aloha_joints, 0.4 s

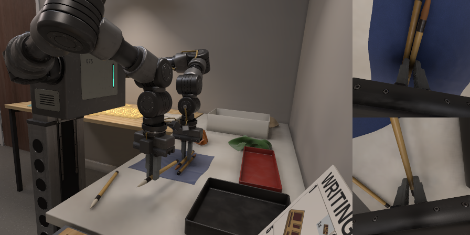R joints 108 27 -121 113 -63 7 92, 483 -206 851, 0 0 -100, 99 -15 0, 11. L joints 98 8 -113 100 -67 4 91, 488 73 807, 1 0 -100, -100 0 -1, 11. Torso joints 655. Base. Camera 765 -765 1161, -36 91 -22, 93 38 5
[1.712, 0.148, -1.978, 1.745, -1.165, 0.066, 1.582, 0.10, 1.891, 0.469, -2.104, 1.974, -1.108, 0.118, 1.604, 0.10, 0.655, 0.000, 0.000, 0.000]

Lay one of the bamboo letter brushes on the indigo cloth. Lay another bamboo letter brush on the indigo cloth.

[1.712, 0.147, -1.978, 1.745, -1.165, 0.067, 1.582, 0.20, 1.891, 0.470, -2.104, 1.974, -1.108, 0.118, 1.604, 0.00, 0.655, 0.000, 0.000, 0.000]
